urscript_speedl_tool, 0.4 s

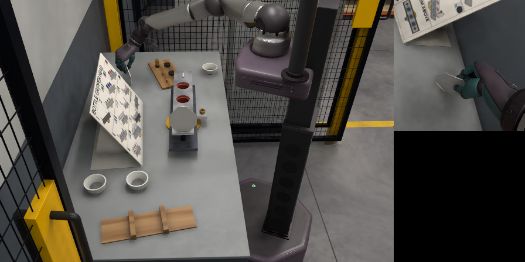R -335 946 1612, -17 97 19, -74 0 -68, 0, tips 17 41 124, 23 53 125, 5 51 125, -12 49 121, -27 49 109. Base. Camera 1033, 0 63 77, 100 0 0

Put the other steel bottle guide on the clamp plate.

speedl(in_tool([-0.013, -0.013, -0.089, -0.02, -0.01, -0.02]), a=5)
rq_move(255)
set_thumb([0.000, 0.000, 0.000])
set_index([0.000, 0.000, 0.000])
set_middle([0.000, 0.000, 0.000])
set_ring([0.000, 0.000, 0.000])
set_little([0.000, 0.000, 0.000])
set_base([0.000, 0.000, 0.000])
